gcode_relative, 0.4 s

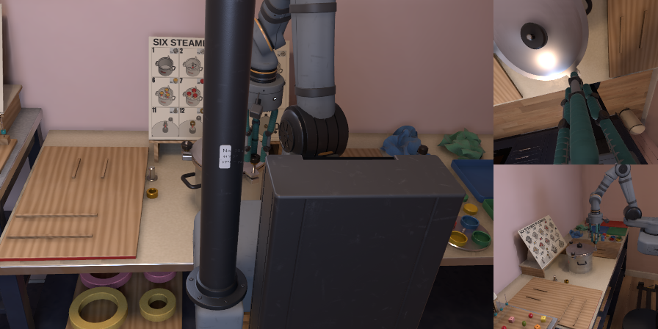R 451 44 217, 1 0 -100, 49 -87 0, 28. Base. Camera -600 219 864, 83 -12 -54, -11 -99 7

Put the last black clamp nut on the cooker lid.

G91 G1 X1.4 Y-1.5 Z-3.3 A0.0 B0.0 C0.0 S24.6
